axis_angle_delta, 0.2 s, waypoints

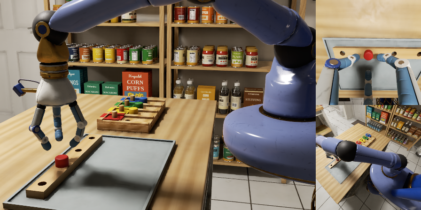R 596 232 89, 0 0 -100, -50 -87 0, 48, tips 0 -32 147, 28 16 147, -28 16 146. Base. Camera 227 916 384, 19 -94 -27, -98 -20 0

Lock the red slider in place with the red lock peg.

position: -0.1 -0.1 -2.0; gripper: 4.7; thumb: 0.0 0.0 0.0; index: 0.1 0.0 0.0; middle: 0.0 0.0 0.0
